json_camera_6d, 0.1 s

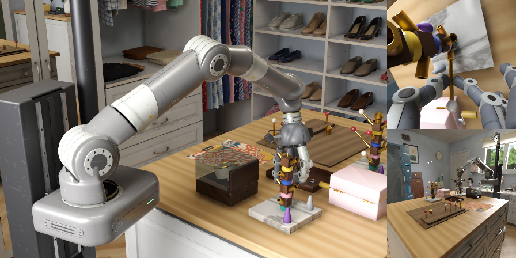R 331 153 1673, 12 99 0, -33 4 94, 3, tips 0 -15 175, 30 95 176, 0 11 178, -30 95 177. Base. Camera 823, -2 -94 -34
{"arm": {"position": [0.331, 0.153, 1.673], "rotation": [-0.936, 0.112, -0.333, -0.330, 0.043, 0.943], "gripper": 0.003, "thumb": [0.000, -0.015, 0.175], "index": [0.030, 0.095, 0.176], "middle": [0.000, 0.011, 0.178], "ring": [-0.030, 0.095, 0.177]}, "base": [0.000, 0.000, 0.000]}

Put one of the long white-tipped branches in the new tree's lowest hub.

{"arm": {"position": [0.329, 0.155, 1.670], "rotation": [-0.939, 0.112, -0.325, -0.323, 0.034, 0.946], "gripper": 0.000, "thumb": [0.000, -0.008, 0.173], "index": [0.030, 0.095, 0.176], "middle": [0.000, 0.000, 0.174], "ring": [-0.030, 0.095, 0.177]}, "base": [0.000, 0.000, 0.000]}
